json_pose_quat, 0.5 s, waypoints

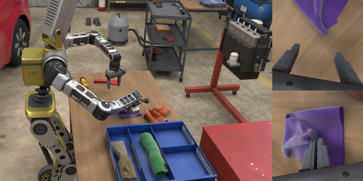R 498 -66 37, 4 59 -81, 24 -79 -57, 2. L 416 99 128, 0 0 -100, -90 -43 0, 70. Base. Camera 67 -1705 1130, 24 84 -49, 97 -23 7
{"right": {"position": [0.498, -0.066, 0.037], "rotation": [0.306, -0.944, -0.109, -0.056], "gripper": 0.002}, "left": {"position": [0.416, 0.099, 0.128], "rotation": [0.001, 0.845, -0.535, -0.002], "gripper": 0.070}, "base": [0.000, 0.000, 0.000]}

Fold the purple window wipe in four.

{"right": {"position": [0.501, -0.073, 0.025], "rotation": [0.332, -0.935, -0.110, -0.055], "gripper": 0.016}, "left": {"position": [0.415, 0.099, 0.128]}}
